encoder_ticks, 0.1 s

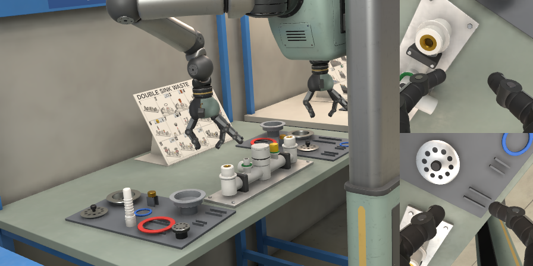R joints 87 84 -123 136 -63 -25 -79, 268 -361 153, 0 0 -100, -82 -57 0, 46, tips 0 -32 145, 23 102 129, 0 31 147, -23 101 131. L joints 95 41 -124 131 -63 -16 26, 343 190 175, -1 0 -100, 86 51 -1, 44, tips 0 32 145, 23 -102 130, 0 -29 147, -23 -97 134. Torso joints 941. Base. Camera -762 1426 641, 65 -71 -25, -75 -66 -9
3038,3008,647,3591,1332,1759,1144,46,0,-32,145,23,102,129,0,31,147,-23,101,131,3126,2514,638,3539,1326,1865,2343,44,0,32,145,23,-102,130,0,-29,147,-23,-97,134,941,0,0,2048

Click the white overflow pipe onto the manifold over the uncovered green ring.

3042,3010,649,3595,1326,1761,1149,46,0,-32,145,23,102,129,0,32,147,-23,103,128,3125,2639,636,3532,1322,1861,2220,44,0,32,145,23,-102,130,0,-29,147,-23,-102,129,938,0,0,2048
